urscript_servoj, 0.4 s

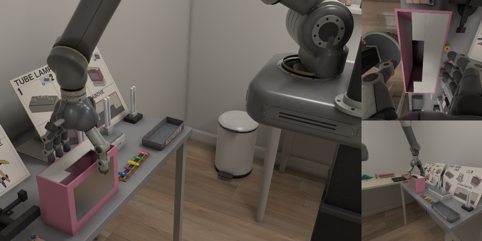R joints -28 50 -2 100 -5 36 15, 560 244 161, 0 0 -100, 100 -2 0, 122, tips 0 -74 176, 30 71 178, 0 71 178, -30 71 178. Torso joints 930. Camera -40 930 765, 36 -80 -48, -90 -43 4
servoj([-0.4867, 0.8669, -0.0419, 1.7389, -0.0932, 0.6197, 0.2595])
rq_move(51)
set_thumb([0.000, -0.074, 0.176])
set_index([0.030, 0.071, 0.178])
set_middle([0.000, 0.071, 0.178])
set_ring([-0.030, 0.071, 0.178])
set_torso([0.930])

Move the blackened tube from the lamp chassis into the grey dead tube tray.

servoj([-0.4939, 0.7681, -0.0504, 1.7571, -0.1220, 0.7167, 0.2360])
rq_move(49)
set_index([0.030, 0.072, 0.178])
set_ring([-0.030, 0.072, 0.178])
